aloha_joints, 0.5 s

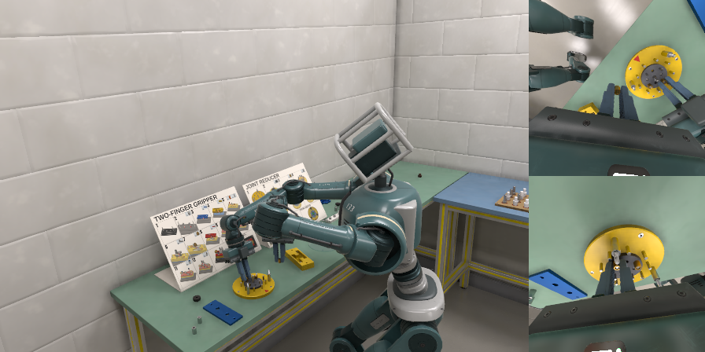R joints 89 1 -101 53 -64 82 85, 502 47 39, -28 19 -94, -59 -81 1, 11. L joints 114 22 -108 113 107 -75 -6, 370 43 123, 1 1 -100, 100 -1 1, 10. Torso joints 315. Base. Camera 63 1309 861, 25 -92 -31, -97 -24 -6
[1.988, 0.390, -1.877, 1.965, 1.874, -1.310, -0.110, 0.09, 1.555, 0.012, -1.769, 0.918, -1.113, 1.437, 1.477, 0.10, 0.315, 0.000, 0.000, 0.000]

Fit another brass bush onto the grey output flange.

[1.988, 0.390, -1.877, 1.964, 1.875, -1.310, -0.110, 0.00, 1.554, 0.012, -1.769, 0.918, -1.114, 1.435, 1.476, 0.24, 0.315, 0.000, 0.000, 0.000]
